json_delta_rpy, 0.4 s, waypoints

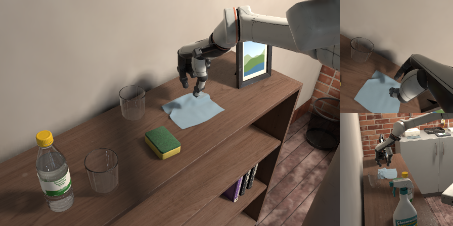R 566 315 1027, 0 1 -100, 81 59 0, 18, tips 21 39 177, 21 93 178, 9 62 105, -14 57 94, -31 56 85. Camera -340 378 1631, 79 0 -62, 3 -100 3

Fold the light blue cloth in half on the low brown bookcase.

{"arm": {"position": {"x": -8.5, "y": -9.8, "z": -39.6}, "rotation": {"roll": -0.1, "pitch": 0.1, "yaw": -0.9}, "thumb": {"thumb_x": 0.2, "thumb_y": -0.1, "thumb_z": 0.0}, "index": {"index_x": -0.4, "index_y": 0.5, "index_z": 0.0}, "middle": {"middle_x": -0.1, "middle_y": -0.2, "middle_z": -0.1}, "ring": {"ring_x": 0.0, "ring_y": 0.0, "ring_z": 0.2}, "little": {"little_x": 0.7, "little_y": 0.1, "little_z": -0.8}}}
